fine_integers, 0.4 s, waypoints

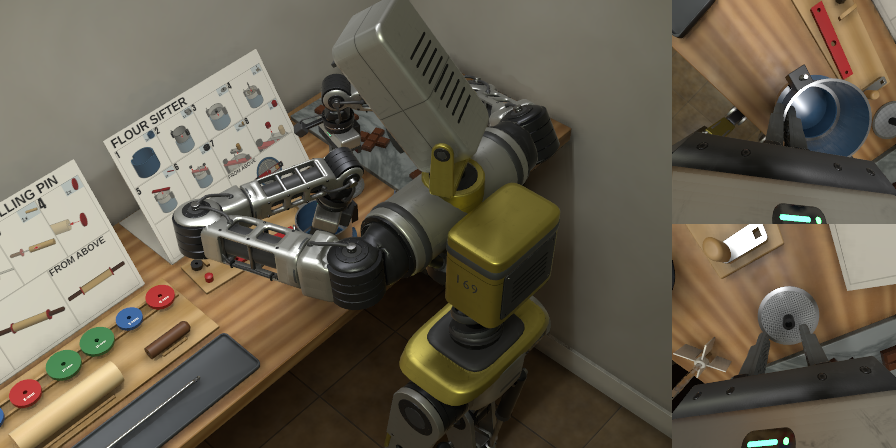R 495 -174 65, 0 0 -100, 96 -28 0, 42. L 322 63 130, 24 17 -96, 58 -82 0, 4. Base. Camera -673 900 1475, 53 -47 -71, -71 -71 -6
49488,-17364,6522,25093,18863,-31,4233,32187,6259,12962,-28834,-9126,-4275,399,0,0,0

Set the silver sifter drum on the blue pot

49482,-17346,6543,25106,18848,-53,4233,32097,6224,12012,-28864,-9135,-4298,0,0,1,2
